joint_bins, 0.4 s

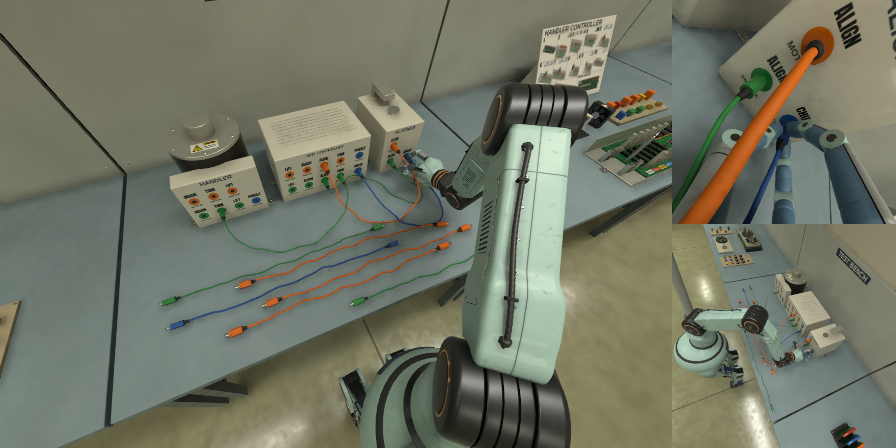R joints 39 52 102 -47 -59 80, 589 -317 52, 95 1 -32, 17 -87 47, 7, tips 0 -10 146, 10 6 146, -12 6 147. Torso joints 280. Base. Head -22 55. Camera 37 183 670, 53 -22 -82, -38 -93 0

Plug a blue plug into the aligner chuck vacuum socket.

127 128 126 128 129 129 22 128 128 128 128 128 128 128 128 128 128 128 128 128 128 128
